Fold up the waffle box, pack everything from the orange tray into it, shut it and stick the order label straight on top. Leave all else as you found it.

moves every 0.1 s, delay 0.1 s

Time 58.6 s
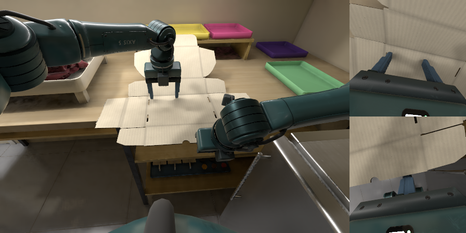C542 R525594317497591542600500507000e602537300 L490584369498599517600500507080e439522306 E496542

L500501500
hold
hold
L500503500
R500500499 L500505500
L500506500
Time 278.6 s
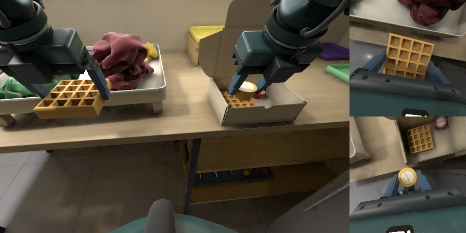C542 R538548323498591541600500507046e610520289 L450548317498595530600500507105e386498262 E496542

B500471500
B500472500
B500473500
B500474500
B500475500
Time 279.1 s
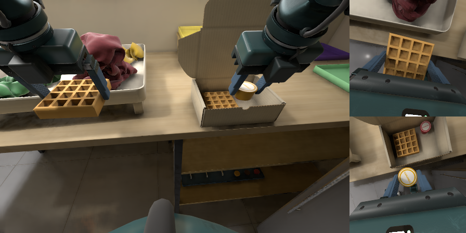C542 R538548323498591541600500507046e609520289 L450548317498595530600500507105e384498262 E496542

B500476500
B500477500
B500478500
B500479500
B500480500
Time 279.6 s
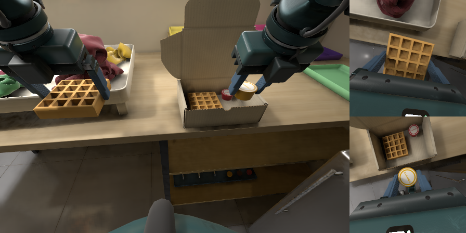C542 R538548323498591541600500507046e610520289 L450548317498595530600500507105e386498262 E496542

B500482500
B500484500
B501485500
B501486500
B500487500
